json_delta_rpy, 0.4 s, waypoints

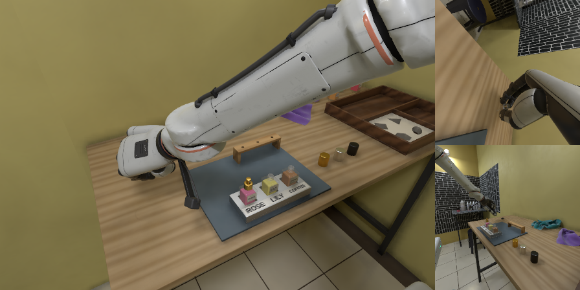R 637 293 82, 58 -28 -76, 41 91 -1, 12, tips 21 47 176, 34 80 178, 9 81 178, -14 59 83, -31 58 76. Camera 112 348 513, 75 -33 -58, -42 -91 -3

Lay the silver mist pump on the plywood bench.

{"arm": {"position": {"x": -0.3, "y": 0.8, "z": -4.5}, "grip": 0.00, "thumb": {"thumb_x": -0.2, "thumb_y": 5.2, "thumb_z": -1.3}, "index": {"index_x": 0.0, "index_y": -1.4, "index_z": -0.1}, "middle": {"middle_x": -0.1, "middle_y": -3.3, "middle_z": -1.3}, "ring": {"ring_x": -0.1, "ring_y": 0.1, "ring_z": 0.0}, "little": {"little_x": 0.4, "little_y": 0.0, "little_z": 0.1}}}
